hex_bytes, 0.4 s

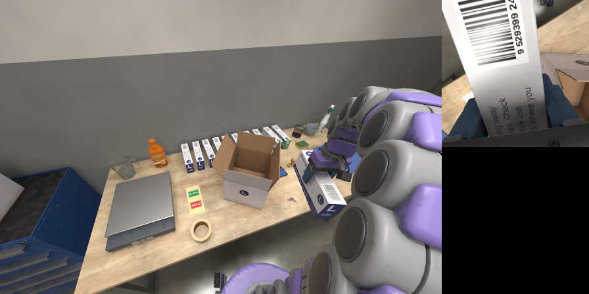R 342 449 316, 0 100 0, -100 0 5, 57. Base. Head 3 42. Camera 881, 0 68 74, 100 0 0

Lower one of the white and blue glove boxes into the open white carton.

7FD80280180080080080BA096CF88F800800
